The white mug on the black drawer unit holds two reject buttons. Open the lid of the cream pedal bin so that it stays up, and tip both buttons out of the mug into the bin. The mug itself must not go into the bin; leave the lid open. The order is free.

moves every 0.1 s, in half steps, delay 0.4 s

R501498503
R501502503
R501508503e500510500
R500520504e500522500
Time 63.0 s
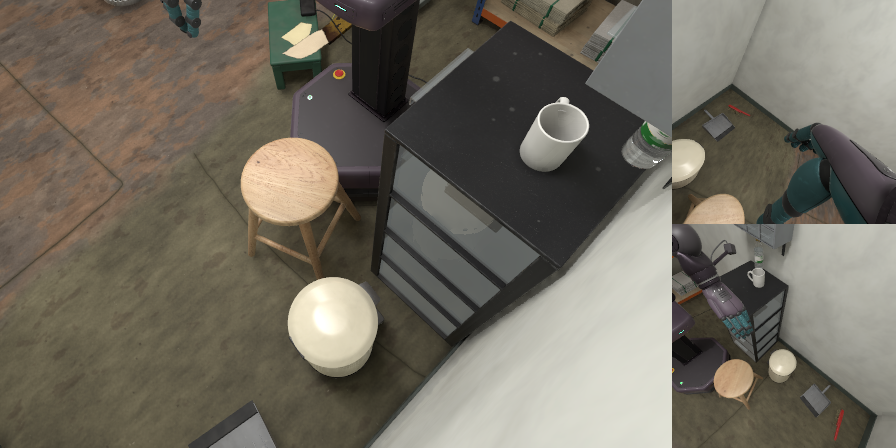C566 R458601376500600500429500430096t515488623i521606624m504606625r487607622l472604602e494553485

R498534503e500538500
R498546503e500548500
R498558503e500554500
R501566503e500556500
R500564504e500556500
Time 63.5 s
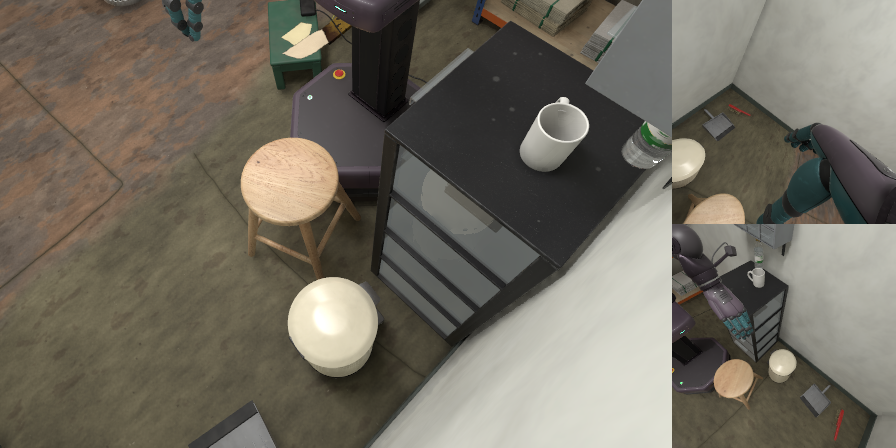C566 R458603376500600500429500430096t515488623i521606624m504606625r487607622l472604602e494554485

R501558503e500556500
R500554504e500556500
R500554504e500556500
R501554503e500556500
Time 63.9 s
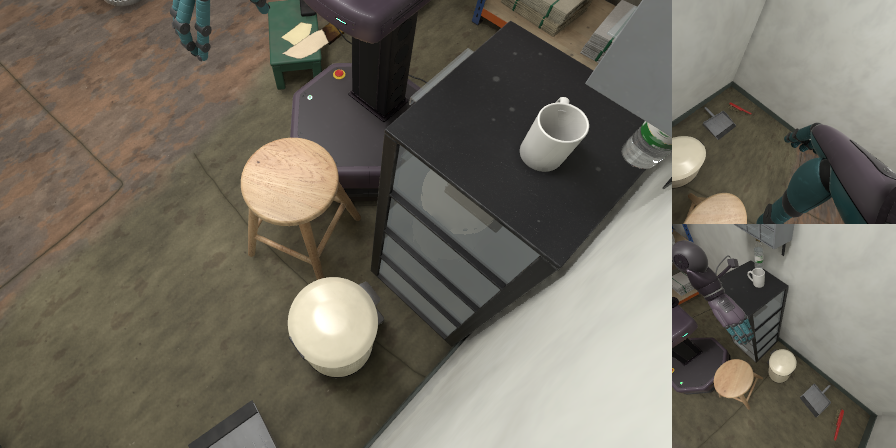C566 R458613376500600500429500430096t515488623i521606624m504606625r487607622l472604602e494562485

R499554502e500556500
R499552502e500556500
R499554502e500556500
R500556504e500556500
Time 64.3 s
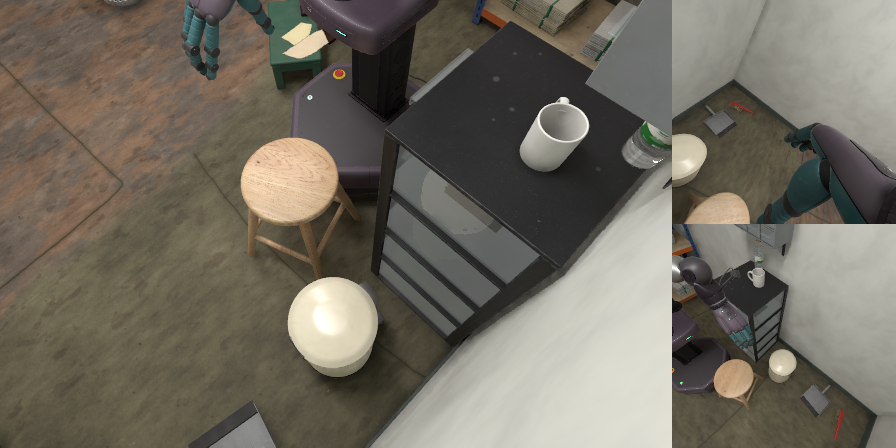C566 R458622376500600500429500430096t515488623i521606624m504606625r487607622l472604602e494571485

R500554504e500556500
R500554504e500556500
R501552503e500556500
R501554503e500556500
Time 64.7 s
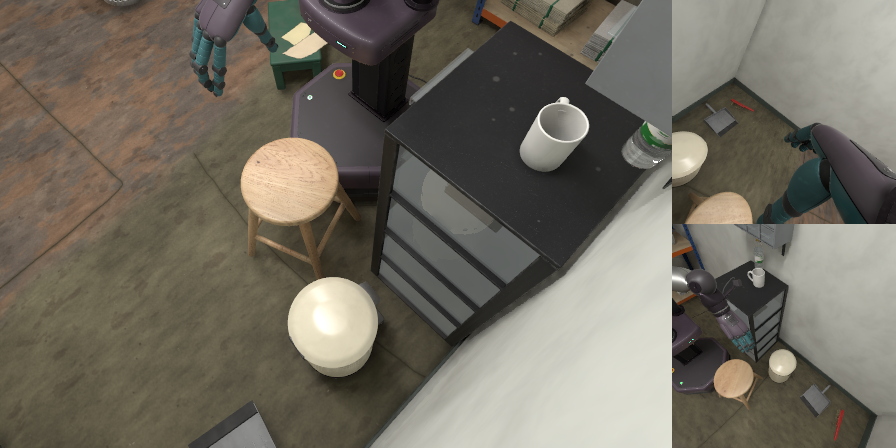C566 R458631376500600500429500430096t515488623i521606624m504606625r487607622l472604602e494580485

R501556503e500556500
R499554502e500556500
R499552502e500556500
R499552502e500556500
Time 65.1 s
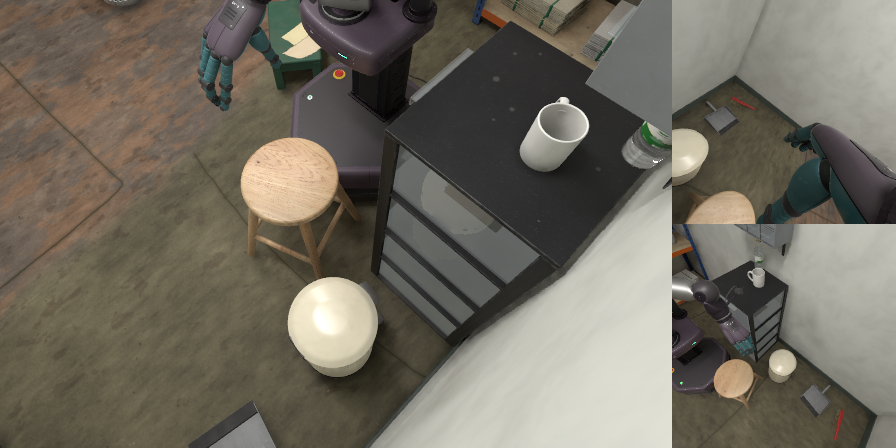C566 R458640376500600500429500430096t515488623i521606624m504606625r487607622l472604602e494589485

R501550503e500556500
R501542503e500556500
R500528504e500542500
R498514503
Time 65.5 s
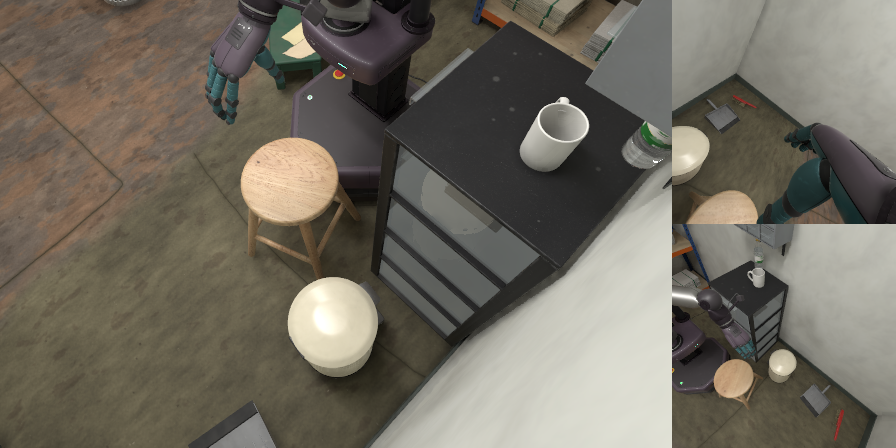C566 R458649376500600500429500430096t515488623i521606624m504606625r487607622l472604602e494598485

hold
R499502502
hold
hold
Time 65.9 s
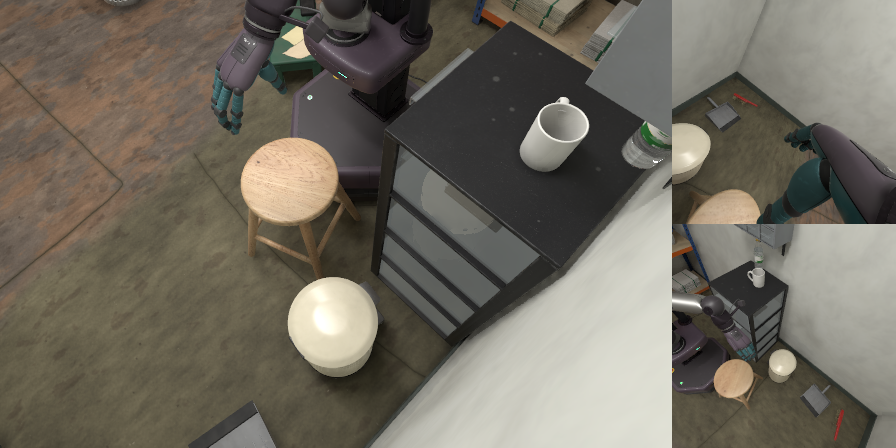C566 R458655376500600500429500430096t515488623i521606624m504606625r487607622l472604602e494607485

R501500503
hold
R505512499499506495500
R512536491499516486500
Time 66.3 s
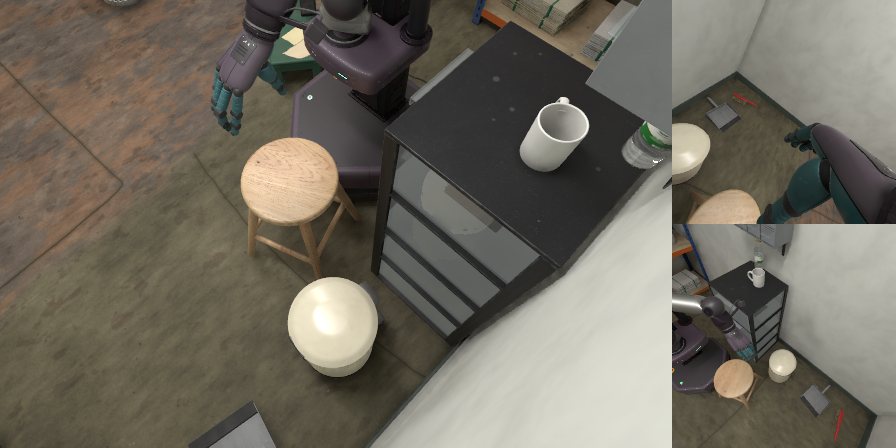C566 R458656376500600500429500430096t515488623i521606624m504606625r487607622l472604602e494608485

R521560484500524477500
R524574482501530470500
R526578483500532468500
R526580483500532468500
R527580481498532467500
R528578479497532468500
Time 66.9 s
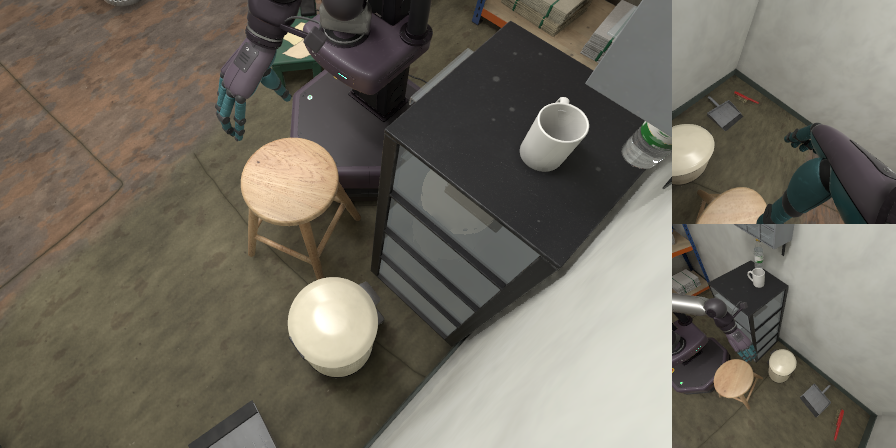C566 R460660375506600500424504435096t515488623i521606624m504606625r487607622l472604602e493609483

R529574478497532468500
R531574479500532468500
R529576478500532468500
R527578477500532468500
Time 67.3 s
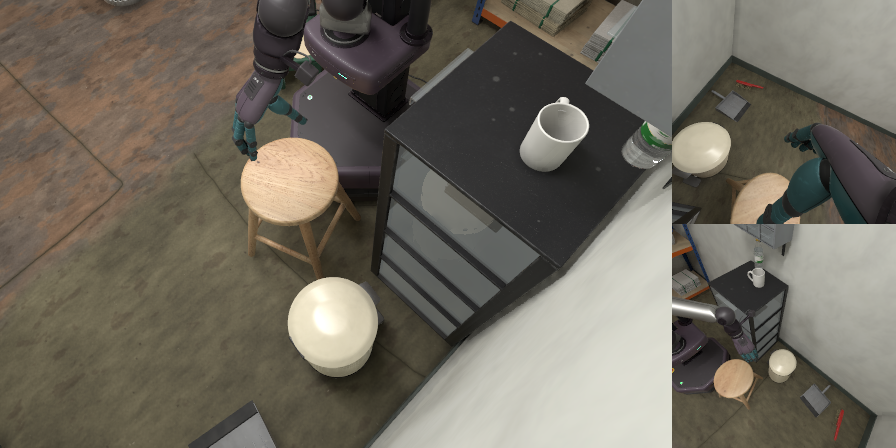C566 R465673372524597497416519449096t515488623i521606624m504606625r487607622l472604602e492610476

R527580477500532468500
R527580477500532468500
R529580478497532468500
R529578478497532468500
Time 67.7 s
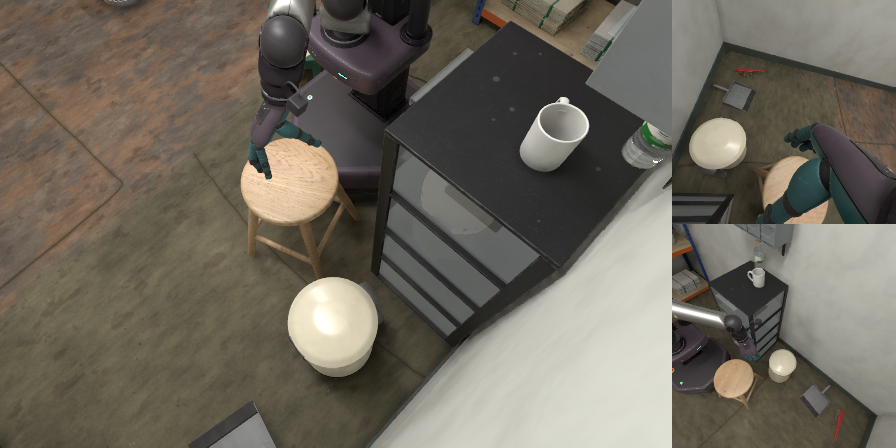C566 R470685367539591491413534464096t515488623i521606624m504606625r487607622l472604602e490612470

R528576479497534468500
R528574479500534468500
R528576479500534468500
R530578480500532468500
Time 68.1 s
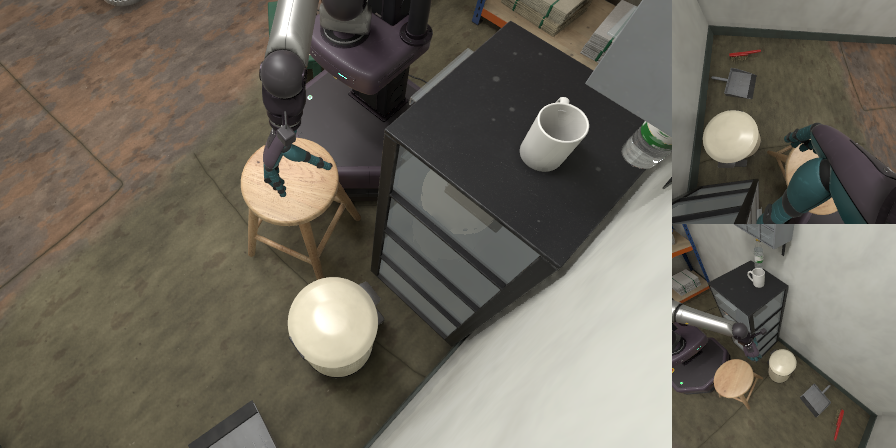C566 R475698363553583483416550480096t515488623i521606624m504606625r487607622l472604602e488614463

R531580479499532469500
R529582478499532469500
R529582478499532469500
R528584479498532467500
